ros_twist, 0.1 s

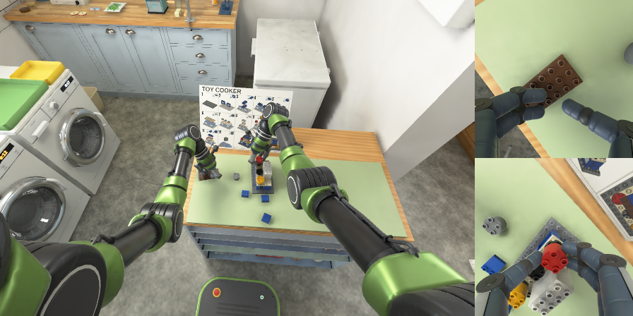R 642 -39 94, 1 -2 -100, 77 -64 2, 24, tips 0 -22 145, 12 19 146, -12 20 147. L 578 178 36, 0 0 -100, -49 -87 0, 19, tips 0 18 130, 12 -17 130, -12 -18 131. Base. Camera 107 7 884, 56 5 -83, 9 -100 0

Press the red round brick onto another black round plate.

right_twist: {linear: {x: 0.000, y: -0.005, z: -0.004}, angular: {x: 0.00, y: 0.00, z: 0.00}}
right_gripper: {position: 0.010}
right_thumb: {thumb_x: 0.000, thumb_y: 0.000, thumb_z: 0.000}
right_index: {index_x: 0.000, index_y: 0.000, index_z: 0.000}
right_middle: {middle_x: 0.000, middle_y: 0.000, middle_z: 0.000}
left_twist: {linear: {x: 0.000, y: 0.000, z: 0.000}, angular: {x: 0.00, y: 0.00, z: 0.00}}
left_gripper: {position: 0.019}
left_thumb: {thumb_x: 0.000, thumb_y: 0.000, thumb_z: 0.000}
left_index: {index_x: 0.000, index_y: 0.000, index_z: 0.000}
left_middle: {middle_x: 0.000, middle_y: 0.000, middle_z: 0.000}
cmd_vel: {linear: {x: 0.000, y: 0.000}, angular: {z: 0.00}}
